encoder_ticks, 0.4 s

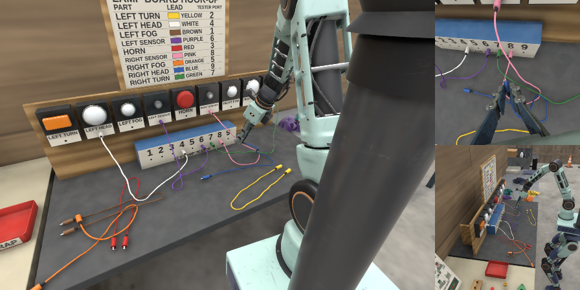R joints 1 22 -21 114 49 39 -89, 541 -74 121, 37 24 -90, 53 -85 -1, 13. Torso joints 360. Base. Camera -158 268 558, 81 -28 -52, -33 -94 -1
2058,2303,1805,3347,2606,2488,1031,13,360,0,0,2048

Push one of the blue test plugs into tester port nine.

1990,2425,1781,3254,2655,2366,1287,0,360,0,0,2048
